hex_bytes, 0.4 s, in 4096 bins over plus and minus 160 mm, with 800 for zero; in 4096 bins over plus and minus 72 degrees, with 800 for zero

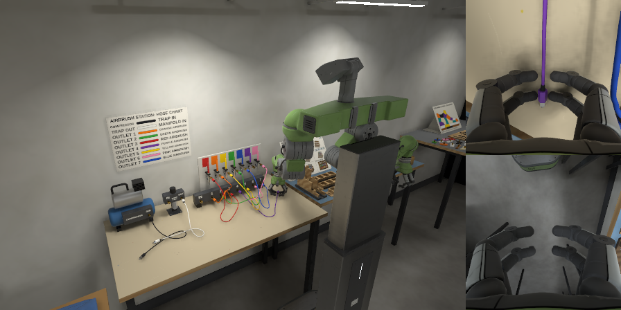R 917 788 1373, 0 100 0, -41 0 91, 25, tips 18 -21 131, 18 21 130, -18 21 131, -18 -21 131. L 278 985 1623, 0 100 0, -97 1 25, 17, tips 18 17 131, 18 -16 130, -18 -16 131, -18 16 130. Base. Camera 982, -1 39 92, 100 3 0

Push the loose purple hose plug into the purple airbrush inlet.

800800800800800800CCF800800800800800800800800800800800800800800800800800800F598007C17FE80084D80180080080280080D801800800800
